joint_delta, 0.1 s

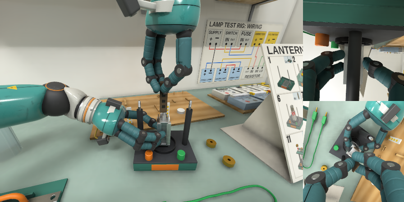R joints 114 58 -98 115 104 -68 53, 407 -109 1011, 8 3 -100, 92 38 9, 0, tips 0 -6 144, 12 5 145, -12 8 145. L joints 61 31 -64 76 -49 50 7, 424 -104 889, -24 -90 -37, 96 -26 0, 26, tips 0 22 145, 12 -21 146, -12 -21 146. Torso joints 486. Base. Head -16 24. Camera 197 -25 1078, 88 -25 -41, -27 -96 0

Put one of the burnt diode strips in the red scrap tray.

R476505517463536497413500t500502499i500499500m500497499 L501499500499500501500486t500498500i500500500m500500500 E500500
